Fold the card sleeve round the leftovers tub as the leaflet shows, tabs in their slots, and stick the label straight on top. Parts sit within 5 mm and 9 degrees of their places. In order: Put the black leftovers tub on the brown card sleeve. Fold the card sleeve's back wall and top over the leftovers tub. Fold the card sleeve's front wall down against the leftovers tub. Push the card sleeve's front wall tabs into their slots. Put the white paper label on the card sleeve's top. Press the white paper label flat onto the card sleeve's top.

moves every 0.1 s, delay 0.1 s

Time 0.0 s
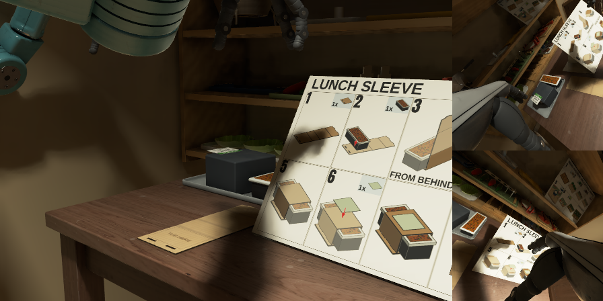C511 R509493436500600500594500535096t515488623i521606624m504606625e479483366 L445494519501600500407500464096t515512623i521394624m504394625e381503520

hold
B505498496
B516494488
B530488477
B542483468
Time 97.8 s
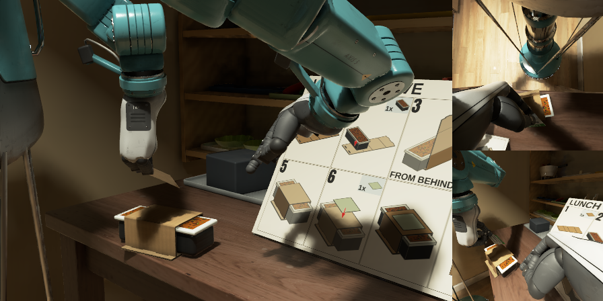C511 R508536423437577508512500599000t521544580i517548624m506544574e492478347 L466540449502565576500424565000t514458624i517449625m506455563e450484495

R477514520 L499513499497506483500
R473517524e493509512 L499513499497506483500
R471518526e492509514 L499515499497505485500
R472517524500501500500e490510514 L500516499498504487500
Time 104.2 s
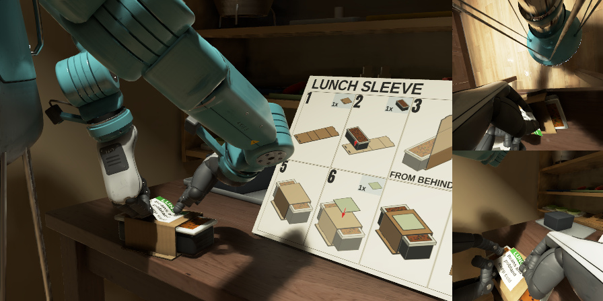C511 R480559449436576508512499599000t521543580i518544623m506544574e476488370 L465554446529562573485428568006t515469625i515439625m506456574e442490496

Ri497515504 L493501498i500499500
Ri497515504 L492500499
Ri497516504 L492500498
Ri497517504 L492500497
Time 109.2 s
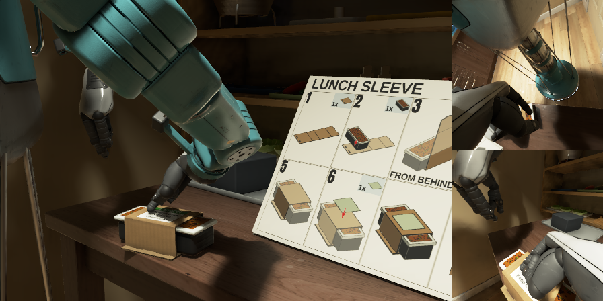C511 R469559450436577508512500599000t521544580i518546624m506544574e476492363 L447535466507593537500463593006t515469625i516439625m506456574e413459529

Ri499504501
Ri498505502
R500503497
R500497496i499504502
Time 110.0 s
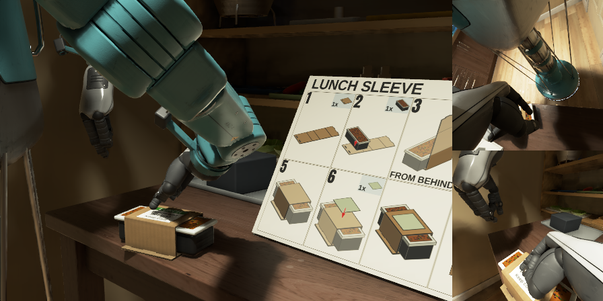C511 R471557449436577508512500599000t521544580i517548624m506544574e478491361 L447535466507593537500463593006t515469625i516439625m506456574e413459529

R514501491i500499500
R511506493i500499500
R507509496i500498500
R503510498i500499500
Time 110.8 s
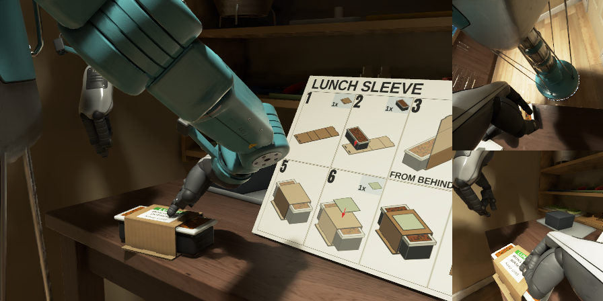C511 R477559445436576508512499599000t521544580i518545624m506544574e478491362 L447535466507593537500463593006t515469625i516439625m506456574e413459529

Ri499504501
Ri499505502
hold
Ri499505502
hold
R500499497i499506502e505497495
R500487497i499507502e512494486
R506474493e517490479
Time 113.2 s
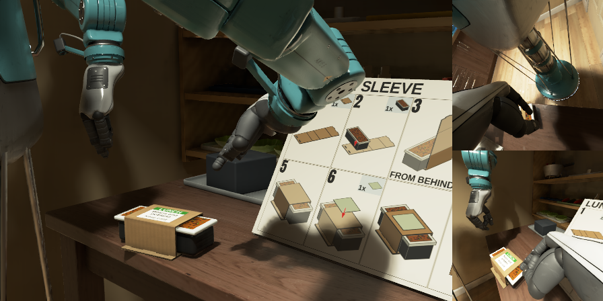C511 R496536429436577508512500599000t521544580i517548625m506544574e491480343 L447535466507593537500463593006t515469625i516439625m506456574e413459529

hold
hold
hold
hold
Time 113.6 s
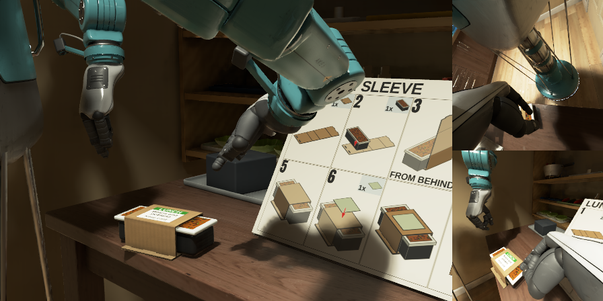C511 R496536429436577508512500599000t521544580i517548625m506544574e491480343 L447535466507593537500463593006t515469625i516439625m506456574e413459529

hold
hold
hold
hold
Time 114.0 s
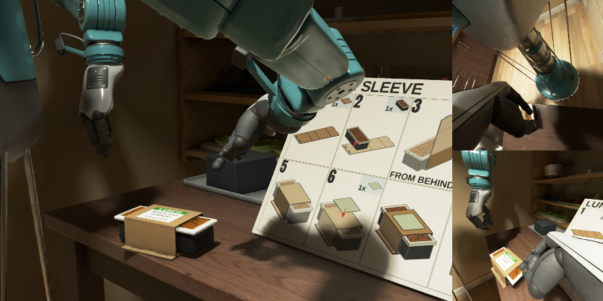C511 R496536429436577508512500599000t521544580i517548625m506544574e491480343 L447535466507593537500463593006t515469625i516439625m506456574e413459529

done
